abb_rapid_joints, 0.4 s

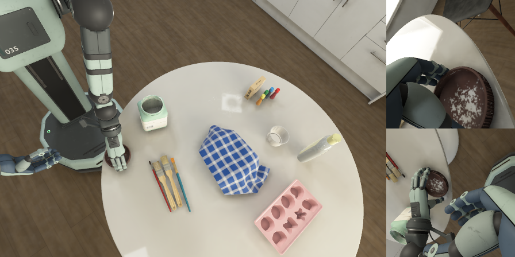R joints 112 61 62 113 28 -31 73, 464 -102 204, 9 100 0, -1 0 -100, 49, tips 13 9 105, 18 70 106, 3 70 105, -10 70 102. L joints 120 -7 20 108 8 25 -10, 496 39 13, 0 0 -100, -93 38 0, 81, tips 13 16 101, 18 -92 103, 4 -93 103, -10 -94 100. Torso joints 662. Camera 816 17 833, -26 36 -90, 63 77 12
T_ROB_R: MoveAbsJ [111.9,60.9,62.0,113.1,28.2,-31.1,72.8], vmax, fine, tool0;
T_ROB_R: g_MoveTo 48.6;
T_ROB_R: Set_thumb [12.8,8.9,104.8];
T_ROB_R: Set_index [17.6,69.9,105.6];
T_ROB_R: Set_middle [3.4,70.3,105.4];
T_ROB_R: Set_ring [-10.4,70.4,102.3];
T_ROB_L: MoveAbsJ [120.0,-7.2,19.6,108.2,7.9,24.5,-9.8], vmax, fine, tool0;
T_ROB_L: g_MoveTo 80.6;
T_ROB_L: Set_thumb [12.6,15.9,100.9];
T_ROB_L: Set_index [17.7,-92.2,102.8];
T_ROB_L: Set_middle [3.5,-93.4,103.4];
T_ROB_L: Set_ring [-10.2,-94.3,99.8];
Set_torso [661.8];

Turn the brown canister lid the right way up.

T_ROB_R: MoveAbsJ [111.9,60.9,62.0,113.2,28.2,-31.0,73.0], vmax, fine, tool0;
T_ROB_R: g_MoveTo 48.5;
T_ROB_R: Set_thumb [12.8,8.3,104.6];
T_ROB_R: Set_index [17.6,70.4,105.7];
T_ROB_R: Set_middle [3.4,70.7,105.3];
T_ROB_R: Set_ring [-10.4,70.7,102.2];
T_ROB_L: g_MoveTo 75.7;
T_ROB_L: Set_thumb [12.6,4.6,104.8];
T_ROB_L: Set_index [17.8,-87.8,104.5];
T_ROB_L: Set_middle [3.5,-90.9,104.7];
T_ROB_L: Set_ring [-10.2,-85.7,101.6];
